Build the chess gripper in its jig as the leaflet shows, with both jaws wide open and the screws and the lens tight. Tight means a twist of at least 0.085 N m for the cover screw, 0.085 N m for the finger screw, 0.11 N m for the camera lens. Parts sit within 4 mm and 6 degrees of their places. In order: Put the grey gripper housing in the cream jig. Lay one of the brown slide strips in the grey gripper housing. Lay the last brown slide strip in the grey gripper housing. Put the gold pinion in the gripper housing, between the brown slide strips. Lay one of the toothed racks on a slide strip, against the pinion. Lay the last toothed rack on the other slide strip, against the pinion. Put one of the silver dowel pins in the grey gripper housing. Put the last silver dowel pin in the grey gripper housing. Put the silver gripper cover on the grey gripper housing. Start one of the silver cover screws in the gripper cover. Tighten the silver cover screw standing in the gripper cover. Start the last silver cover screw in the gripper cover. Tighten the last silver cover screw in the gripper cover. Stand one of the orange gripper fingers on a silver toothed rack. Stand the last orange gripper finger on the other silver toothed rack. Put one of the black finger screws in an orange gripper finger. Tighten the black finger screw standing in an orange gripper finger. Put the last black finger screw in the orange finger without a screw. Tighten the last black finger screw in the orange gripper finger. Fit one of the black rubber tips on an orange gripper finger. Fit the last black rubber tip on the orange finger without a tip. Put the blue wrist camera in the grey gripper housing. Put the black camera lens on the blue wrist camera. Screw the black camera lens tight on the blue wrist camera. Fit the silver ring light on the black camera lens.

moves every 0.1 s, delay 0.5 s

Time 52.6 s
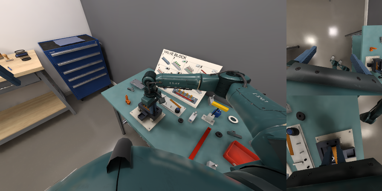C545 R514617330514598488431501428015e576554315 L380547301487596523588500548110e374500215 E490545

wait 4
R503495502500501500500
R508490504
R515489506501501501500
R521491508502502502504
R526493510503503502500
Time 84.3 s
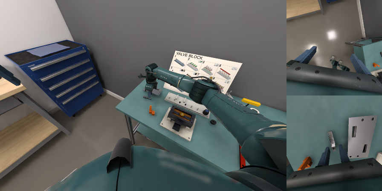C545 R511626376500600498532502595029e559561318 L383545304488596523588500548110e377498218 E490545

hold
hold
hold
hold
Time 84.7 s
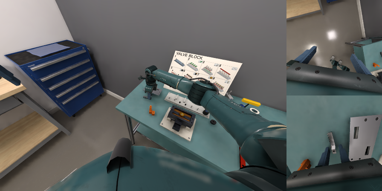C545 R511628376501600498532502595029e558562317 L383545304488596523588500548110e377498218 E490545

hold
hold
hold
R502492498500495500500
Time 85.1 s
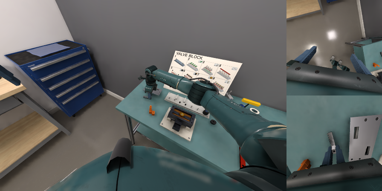C545 R511628376501600498532502595011e558562317 L383545304488596523588500548110e377498218 E490545

R505483493500488500500
R510473486500476500500
R515468479500464500500
R517469475500459500500
R518474475499458500500
R517481477499458500500
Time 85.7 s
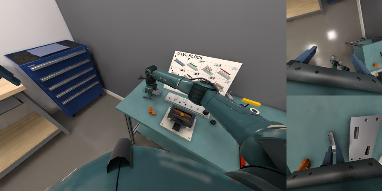C545 R511628376501600498531502595011e559562317 L383545304488596523588500548110e377498218 E490545

R517487478499458500500e528489493
R517492479499458500500
R516495480500458500500
R515497479500458500500
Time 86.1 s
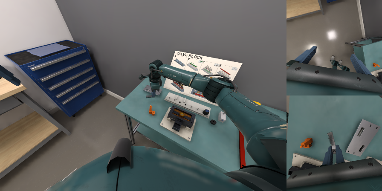C545 R517616368501600500490501600011e574558317 L383545304488596523588500548110e377498218 E490545

R515497479499458500500
R515496479499458500500
R516496479500458500500
R516497478500459500500
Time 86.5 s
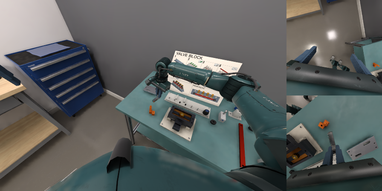C545 R526609356502600500428501569011e587554313 L383545304488596523588500548110e377498218 E490545

R516498478500459499500
R517499478500460499500
R518500477499461500500
R517502478499463500500
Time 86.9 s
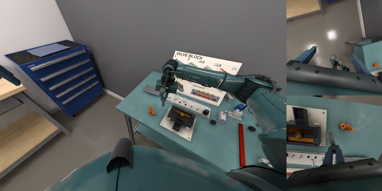C545 R533608349502600501402501521011e597552309 L383545304488596523588500548110e377498218 E490545

R516504480500467500500
R512506485500476500500
R508507490499485500500
R503507496499493500500
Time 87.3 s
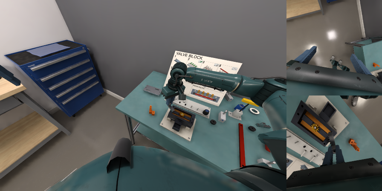C545 R542606339501600502411502454011e606550303 L383545304488596523588500548110e376498218 E490545

R501505499
R500503500
hold
hold
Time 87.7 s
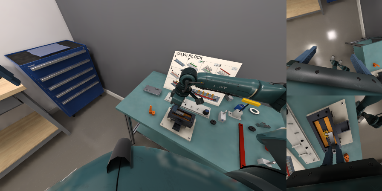C545 R549608331500600503442502418011e613549296 L383545304488596523588500548110e376498218 E490545

hold
hold
hold
hold
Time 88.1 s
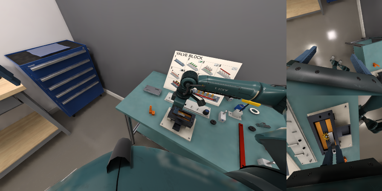C545 R550611330500600502448501415011e614549295 L383545304488596523588500548110e377498218 E490545

R500501500
R499502500500499499500
R499504500
R500504500
R500504499
R500504499
R499505499
R500505500
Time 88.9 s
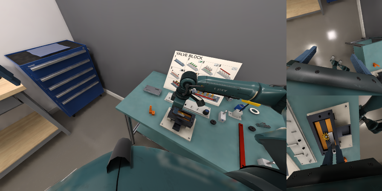C545 R549611330500600502448502414011e614550295 L383545304488596523588500548110e376498218 E490545

R500504500e501498500
R501504500e501497500
R501503501
hold
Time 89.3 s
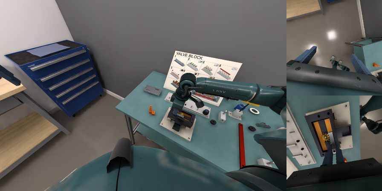C545 R549613330501600502448502414011e613550295 L383545304488596523588500548110e376498218 E490545

R500502500500500500500
hold
hold
hold
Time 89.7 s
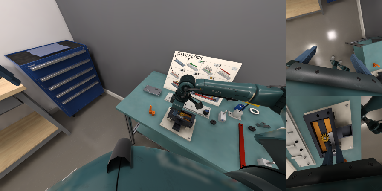C545 R549615330500600502448502414011e613550295 L383545304488596523588500548110e377498218 E490545

R500500500
hold
hold
hold
R500500500500500500515
R500500500500500500509
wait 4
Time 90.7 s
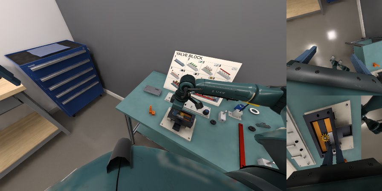C545 R549615330500600502448502414011e613550295 L383545304488596523588500548110e376498218 E490545

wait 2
R500499499
R500496499
R500491499
R502486499500501500504
R507485496500504500500
R515485492500509500500
R529488486500518500500
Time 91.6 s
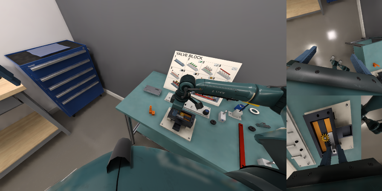C545 R549615330500600502448502414020e613550295 L383545304488596523588500548110e377498218 E490545

R542492481500525500500
R547495478500528500500
R548495478500529500504
R550496480500531500500
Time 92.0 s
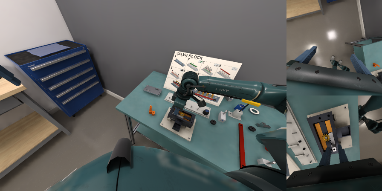C545 R550611329500600502447502415024e615548294 L383545304488596523588500548110e377498218 E490545

R552497482500533500500
R553498486499534500500
R553500490499535500500
R554501494500536500500
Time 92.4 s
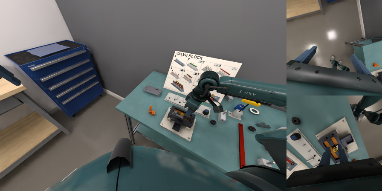C545 R564606322501600502425502434024e626543278 L383545304488596523588500548110e376498218 E490545

R554502495500537500500e501493471
R555502496500538500500
R554502496500537499500
R554502496500537499500
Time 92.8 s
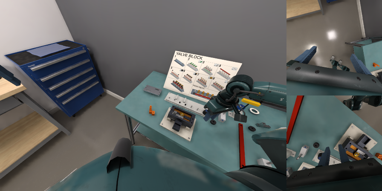C545 R588605312501600501402501482028e633535257 L383545304488596523588500548110e376498218 E490545

R554502497500537500500
R553503499500536500500
R552504502500535500500
R552505505500532499500
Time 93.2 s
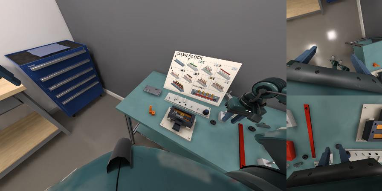C545 R611605310501600501407501537028e634530243 L383545304488596523588500548110e376498218 E490545

R552506507500530499500e501508514
R551508511500528500500e501512522
R551510514500527500500
R548511514500525499500
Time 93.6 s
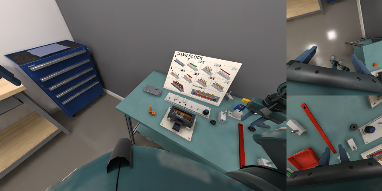C545 R633606309501600500441501581028e634528239 L383545304488596523588500548110e377498218 E490545

R543513513500522499500
R531514511500516499500
R519515508500509499500
R509513504500504499500
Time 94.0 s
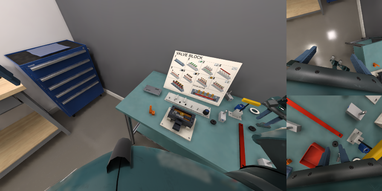C545 R655608312500600499484501599028e634531245 L383545304488596523588500548110e377498218 E490545

R503510501
R501505500
hold
hold
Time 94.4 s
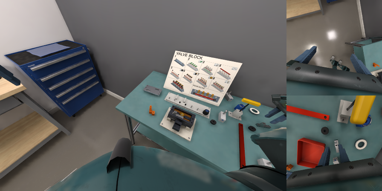C545 R672613318500600499514501599028e632537261 L383545304488596523588500548110e377498218 E490545

hold
hold
hold
hold
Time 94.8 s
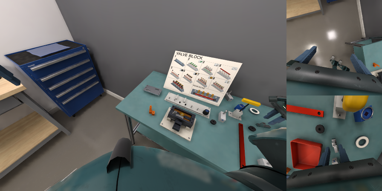C545 R675618319501600498520501598028e631540265 L383545304488596523588500548110e377498218 E490545

R499505500
R499510499
R498514498
R499516498
R499515499
R500513500
R500509500
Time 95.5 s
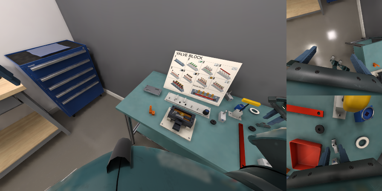C545 R675619319501600499520501598028e631540265 L383545304488596523588500548110e377498218 E490545

R500505500
R500502500
hold
hold
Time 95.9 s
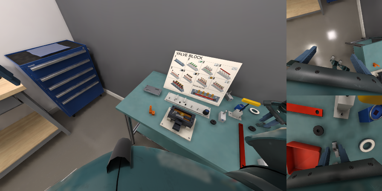C545 R674626319501600499520501598028e631542267 L383545304488596523588500548110e377498218 E490545

R500500500500500500472
hold
hold
hold
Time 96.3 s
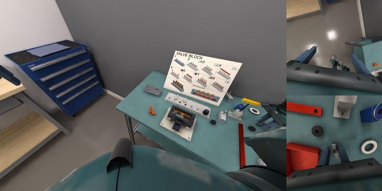C545 R675628319501600499520501598028e630543268 L383545304488596523588500548110e377498218 E490545

hold
hold
hold
hold
R500496500
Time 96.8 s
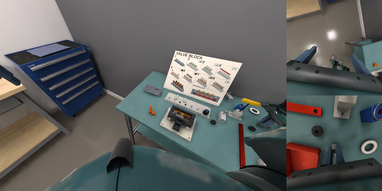C545 R675628319501600499520501598011e630543268 L383545304488596523588500548110e377498218 E490545

R501491500
R501482500
R500475500
R495471498500496500500
R486471495500490501500
R471477490500481501500
R459484485500473500500e506484459
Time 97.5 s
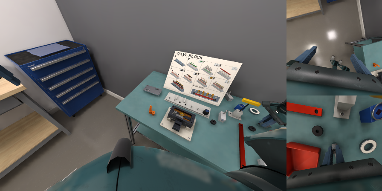C545 R674627319501600498520501598011e630542267 L383545304488596523588500548110e376498218 E490545

R450488484500468500500
R446491486500465501500
R446494489499462501500
R447495492499460501500
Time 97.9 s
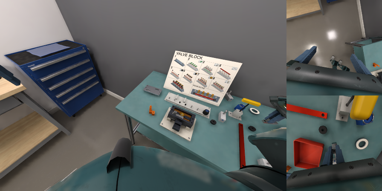C545 R672615317501600499513501599011e633537259 L383545304488596523588500548110e376498218 E490545

R448497497500459501500
R448498502500458501500e500501500
R449498505500458500500e501506504
R448498506500457500500
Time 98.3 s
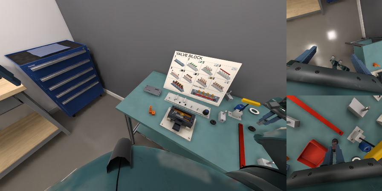C545 R653609311502600499469501595011e634531243 L383545304488596523588500548110e376498218 E490545

R448498505500457501500
R449498504500458501500
R451498506500459500500
R452499508500461500500
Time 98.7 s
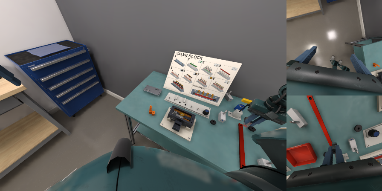C545 R631608308502600500420502560011e634529239 L383545304488596523588500548110e376498218 E490545

R454499512500465500500
R456500516500468500500
R459500519500471501500
R462501520500473501500
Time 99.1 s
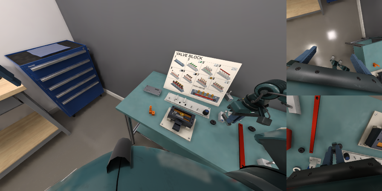C545 R610607311501600501400501500011e634531244 L383545304488596523588500548110e376498218 E490545

R463502521500476500500
R465503520500478500500
R474505515500484500500
R485507509501490500500
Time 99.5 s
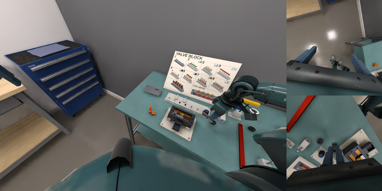C545 R591607316501600502415502448011e633536258 L383545304488596523588500548110e376498218 E490545

R493507503
R498505501
hold
hold
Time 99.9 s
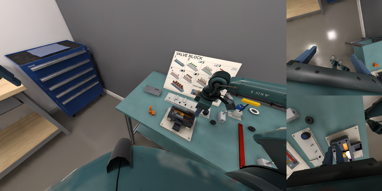C545 R577608325500600502437501422011e627542275 L383545304488596523588500548110e376498218 E490545

hold
hold
hold
R500500500499499500500
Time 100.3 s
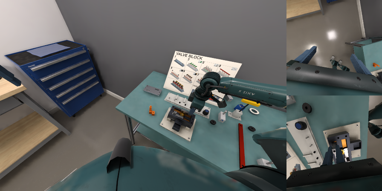C545 R571611328500600502448502415011e625544280 L383545304488596523588500548110e376498218 E490545

hold
R500499500500500500500
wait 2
R500500500
R500502500
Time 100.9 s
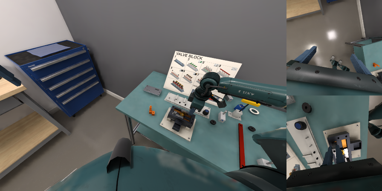C545 R571611328500600502448502415011e625545280 L383545304488596523588500548110e376498218 E490545

R500504501
R500505501
R500505500
R501504500
R501504500
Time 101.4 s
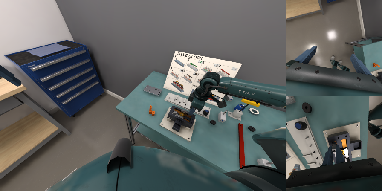C545 R571611328500600502448502415011e625545280 L383545304488596523588500548110e376498218 E490545

R501504500
R500505500
R500504500
R500503500
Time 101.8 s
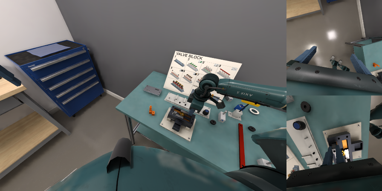C545 R571613329500600502448501415011e625545280 L383545304488596523588500548110e376498218 E490545

R500502500
hold
hold
hold
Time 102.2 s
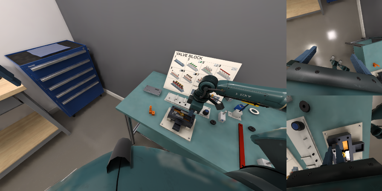C545 R571615329500600502448502415011e625546280 L383545304488596523588500548110e376498218 E490545

hold
R500500500
hold
hold
hold
R500500500500500500515
R500500500500500500509
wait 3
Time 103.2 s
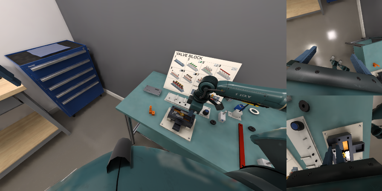C545 R571615329500600502448502415011e625546280 L383545304488596523588500548110e376498218 E490545

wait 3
R500498500
R500495500
R500490500
R501486501
R502486504500501500500
R503488507500503500503
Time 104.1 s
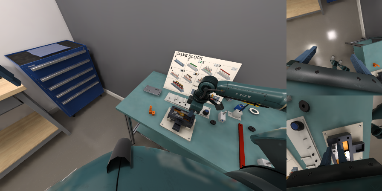C545 R571615329500600502448502415020e625546280 L383545304488596523588500548110e376498218 E490545

R505491509500504500500
R507494510500504500495
R509498514500506500500
R512501519500508500500
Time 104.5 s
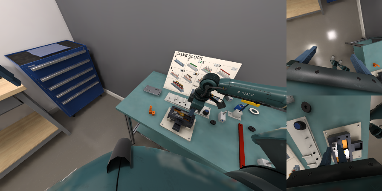C545 R571611329500600502448502415020e625545280 L383545304488596523588500548110e376498218 E490545

R515506525500511500500
R518512529500514500500
R519519529500513500500
R519523527500511500500
